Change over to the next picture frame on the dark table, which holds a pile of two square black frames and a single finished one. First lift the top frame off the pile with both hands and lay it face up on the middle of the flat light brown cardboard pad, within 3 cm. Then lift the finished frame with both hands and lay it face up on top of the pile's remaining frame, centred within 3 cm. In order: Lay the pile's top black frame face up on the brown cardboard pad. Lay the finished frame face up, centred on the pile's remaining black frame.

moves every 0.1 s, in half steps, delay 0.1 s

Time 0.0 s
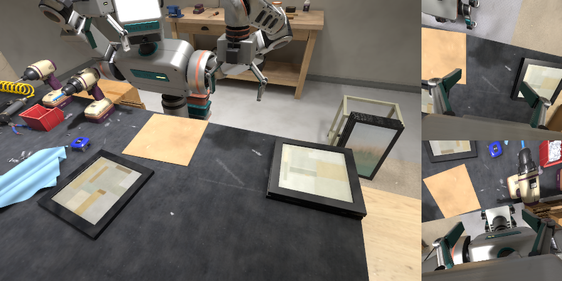C542 R406566455500600500407500537144e345537502 L518590403500600500593500463144e562561464

hold
L509502494500504498500
L526508485499512496494e496488511
L546514473498520492500e497486515
L564518461498530490495
L578522452497536486500
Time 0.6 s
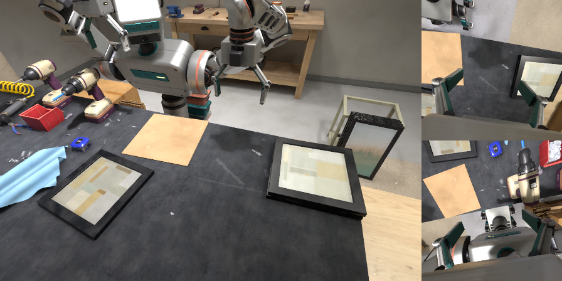C542 R406566455500600500407500537144e345537502 L523591400502600500590498457134e562560466

L589524446497540484496
L595528443497542482500
L597528443499544482496
L597528441499544482500
L597528441500544480495
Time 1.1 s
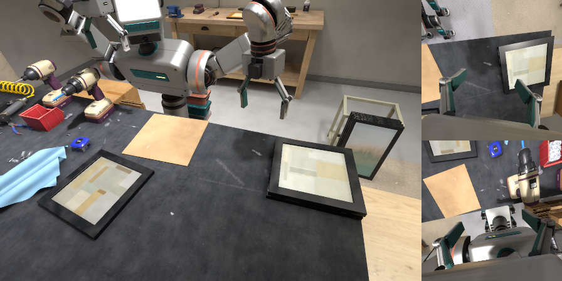C542 R406566455500600500407500537144e345537502 L541596389512599496573489433125e561559466

L597528441500544480500e498512480
L597528441502544479496e498514478
L597528441502544479500e499516476
L598526440504544479495e497514474
L597526443504542479500
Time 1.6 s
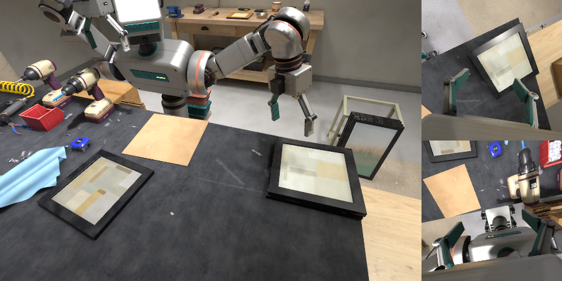C542 R406566455500600500407500537144e345537502 L560602377523597493547482414112e560561462

L597526441506542478496
L597528441506542478500
L597530441508542478495
L598528440508542478500
L597528441510542478496
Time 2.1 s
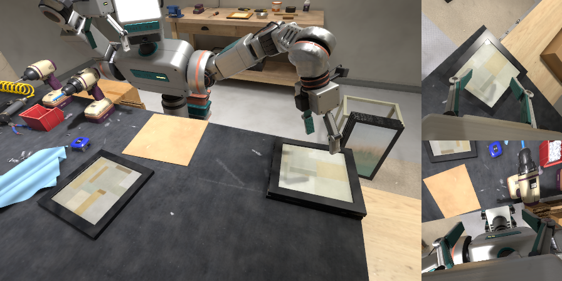C542 R406566455500600500407500537144e345537502 L580607365533594489517483403101e559564455

L596528439510542478500
L596528439512540475496
L597528441512540475500
L595528441512540477497
L585538447510536480500
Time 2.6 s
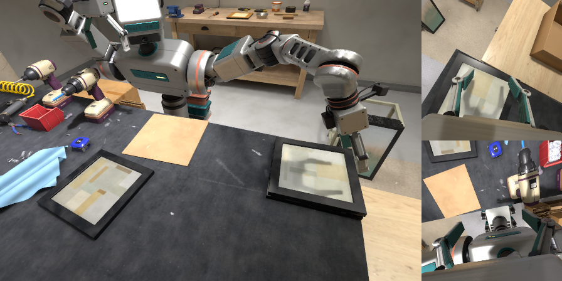C542 R406566455500600500407500537144e345537502 L600613353544589487487492401090e554569444

L573552453509530482500
L552562465505522485500
L532564477
L516550489501506496500
hold
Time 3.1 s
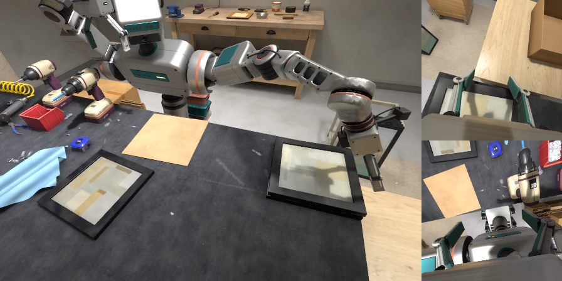C542 R406566455500600500407500537144e345537502 L612624346550585484469500405090e552578436

L500512498
hold
hold
L502504500
R502500498 L504518499e509512502
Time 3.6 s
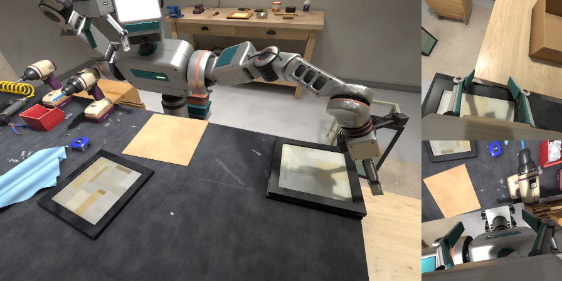C542 R406566455500600500407500537144e345537502 L612626345550585484469500405090e553579436

L506534499e515520503
R504502497500500498500 L507548497
R506502497500498498495 L506550497
R505504495498498498500 L494542501
R508504490497498496490 L483528505
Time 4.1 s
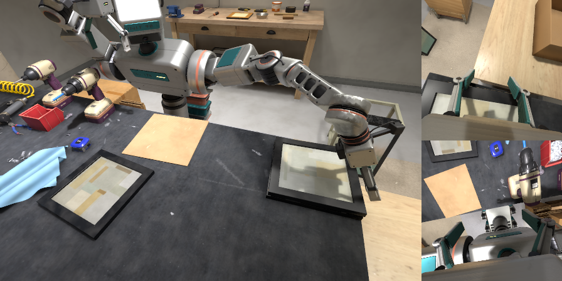C542 R406566455501600500407501537144e345537501 L613633345550585484469500405090e555582436

R514504487495498495500 L472512512501500504500
R521506480495496493487 L459506520502500508500
R531512470491494487500 L437504531505500515500
R541518460489492484487 L419504542508500521500
R548520452486490482500 L402506550509500525500
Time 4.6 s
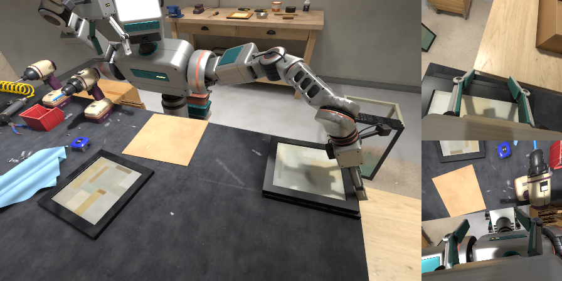C542 R410568451506600496406507534117e345539498 L606636348546587484469500405090e558581441

R551520447484488481486 L393506555510500529500
R555520447482488481500 L391506558510500529500
R557520446482488479486 L389506560512498530500e524498538
R557520446482488479500 L389506560512498530500
R555520445482488481487 L389506558512500530500
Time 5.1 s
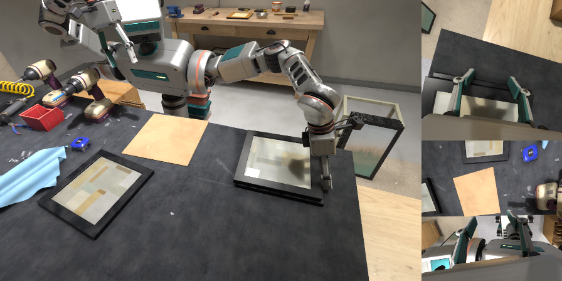C542 R421572440519597486406522525082e345546490 L585636359530595489469499405090e564578450

R555520445482488481500 L389504558512500530500
R555520447480488481487 L389504560512500530500
R555520447480490481500 L391502558512500528500
R551520447482490481493 L396502555512500528500e520520521
R544516455484492483500 L409502548509500525500e517520515
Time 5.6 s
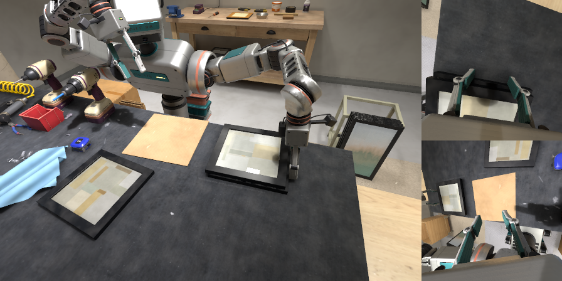C542 R432576429532592476408536513053e346554482 L563637370511599496469500405090e568579456

R536512465487492486500 L428500538508500519500e514520511
R523508479 L456492525504500511500e505504505
L478484514
R504502497498500498500 L497478507
L501478504
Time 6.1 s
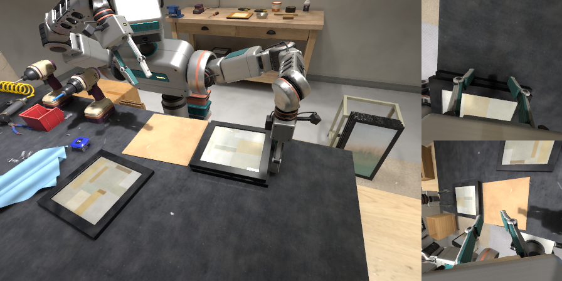C542 R438578424540587472410543507050e346559478 L552636376501600500469500405090e571582458

L493484505
L481492510
L470498514
L461498518
L445500523
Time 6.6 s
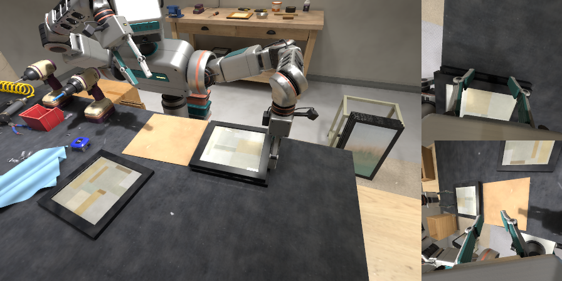C542 R438578423540587472410543507050e346559478 L549633378500600500469500405090e570580459

L432500525
L424500527
L424500527
L432500525e498504492
L445498521
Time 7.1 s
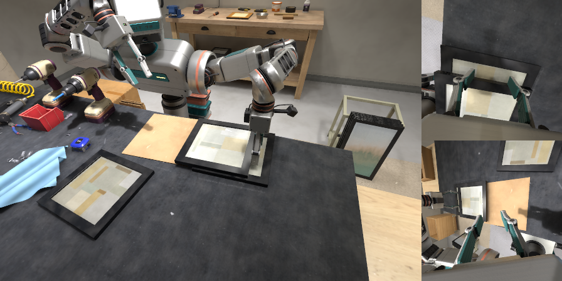C542 R438578424540587472410543507050e346559478 L535633383501600499469500405090e570580459

L472484514
L493470507
L507458503
L509454502
L507466503
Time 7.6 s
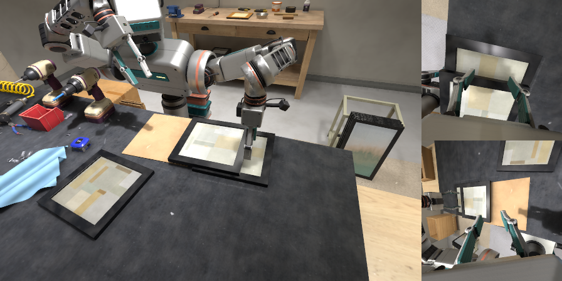C542 R438578424540587472410543507050e346559478 L531628385500600499469500405090e570578459

hold
hold
hold
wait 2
Re496478519
Re500458533
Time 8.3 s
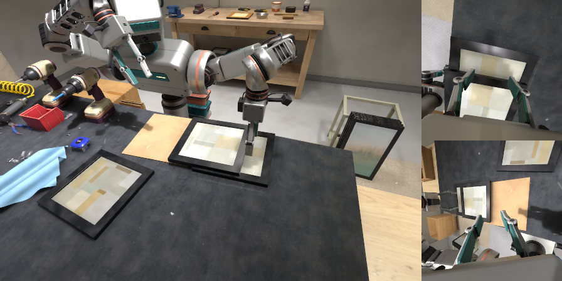C542 R438578424540587472410543507050e345559478 L532625386500600500469500405090e569575460

Re500446545
R500498500e505444548
Re507446549
Re512446553
Re516448554
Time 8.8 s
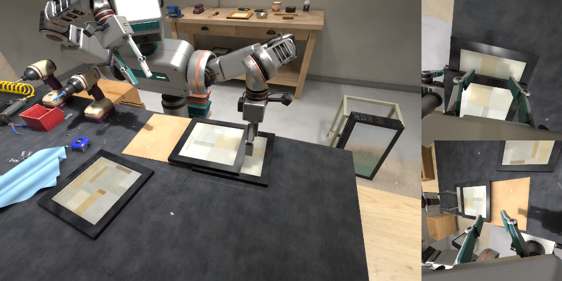C542 R438579424540587472410543507050e346549486 L532625386500600500469500405090e569575460

Re520450553
Re524454552
hold
hold
Re506492511
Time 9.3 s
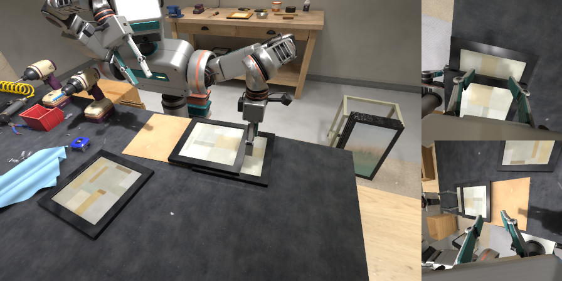C542 R438578424540587472410543507050e350540496 L532625386500600500469500405090e569575460

hold
hold
hold
hold
R506508497500500498500 L498500500500508502503
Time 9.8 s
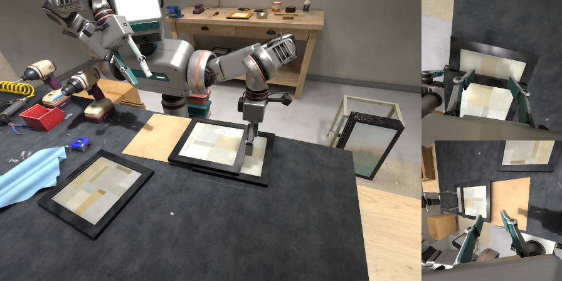C542 R438578424540587472410543507050e351539498 L532625386500600500469500405090e569575460

R513516495497500494500e489512484 L498500502499518504495
R523528492497500493500e481524473 L496500503499530506500
R528536488494500489500e475532464 L494500503497538507488
R534542485493500487500e473540456 L493498503497544507500
R536544485493500485500e473544454 L493498505495548507497
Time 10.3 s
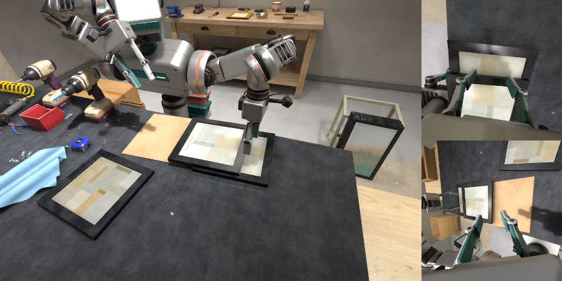C542 R441582422543585470412547506050e349542494 L531625386497600499456498410081e569576461

R538544485493500485500e475548454 L493496507493550507500
R538546485495500485500e479550453 L493498507494550509496
R538548485495500485500e484544460 L493498505493550507500
R538548485493500485500e488538468 L493498505493550507497
R538546487493500485500 L493498507493548507500
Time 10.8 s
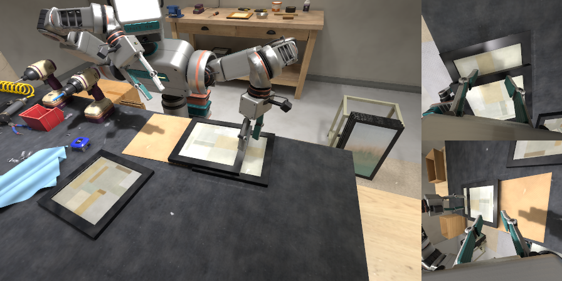C542 R448592419551579467417555505050e344551485 L530625387491600497429491430074e572579463

R538546485493500485500 L495498507491548508496
R538546485493500485500 L495500505491548508500
R538548485493500485500 L493498505491550506496
R538546485493500485500 L493498505491550506500
R536548485495500485500 L493498505489550506497
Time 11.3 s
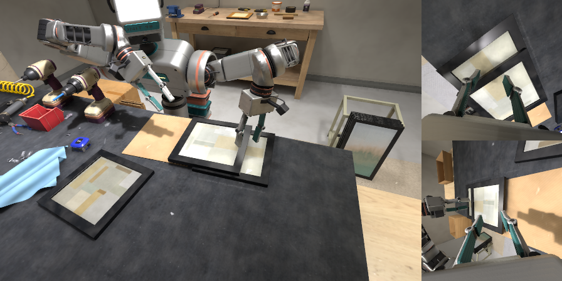C542 R456601416558572463423563502050e343557480 L529624389485599495410484459063e574582465

R536548485495500485500 L495498505489548506500
R536546485493500485500 L493498507487548507497e511524506
R532544488493500487500 L493498507487546507500e511526506
R528544488496500489500 L493500505489544504497
R523542492497500493500 L495502505489540504500
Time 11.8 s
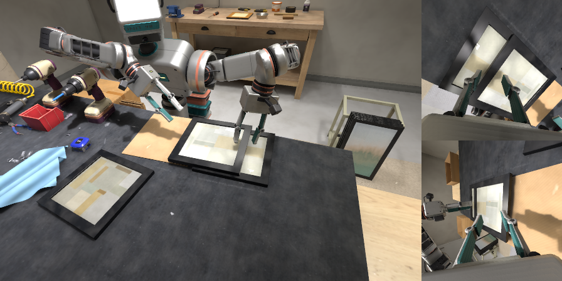C542 R463610413565564460430571499050e345563475 L527624390479597493403478494057e576586467

R517540493497500494500 L495502505489538504500
R511538496497500494500 L495500505489536504500
R508538498 L495500505489536504496
R504536499 L494502503490530502500
R502528500 L496502503492524502500
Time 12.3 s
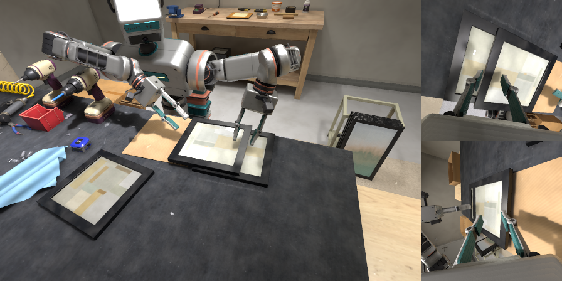C542 R467619411568560459433574497050e346567473 L526624391474596492406476522050e577589468

R502518500 L498502502494516501500
hold
hold
hold
hold
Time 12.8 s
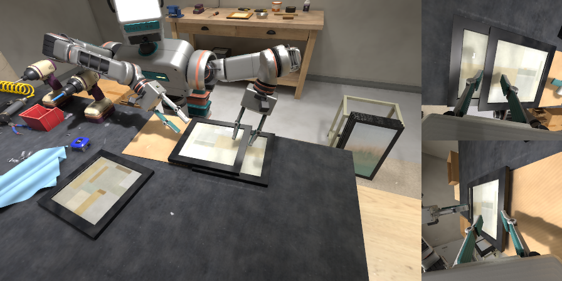C542 R467623411568560459433574497050e347568472 L526624391472596491409476534050e578590469

R500502500
R500504498e503494504 L500504500502500500500
Re505488507 Le503500495
Re508482511 L500502500e506498497
R498500502e509480513 L500498500e508494498
R498498502e508482511 L500498500e506490499
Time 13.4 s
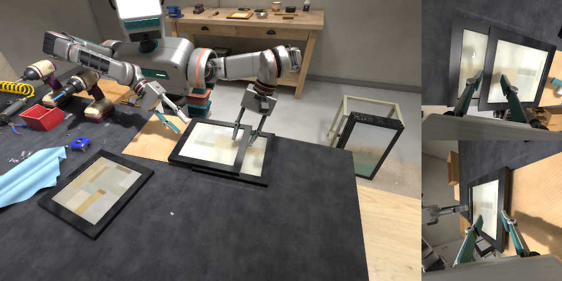C542 R467623411568560459433574497050e348566473 L526624391472596492409476534050e578590469

R498498500e506486509 L500498500500500500500
L500502500
R500502498
hold
hold
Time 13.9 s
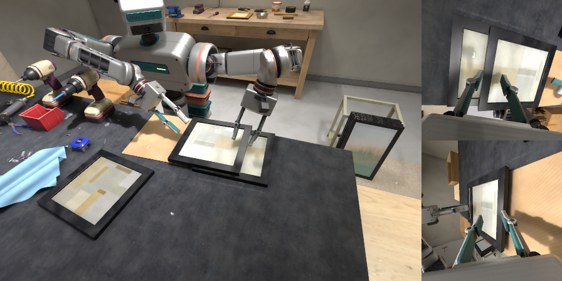C542 R467623411568560459433574498050e349564475 L526625391472596492409476534050e579588468

hold
hold
L500500500
hold
Re503496504 L500498500e502500502
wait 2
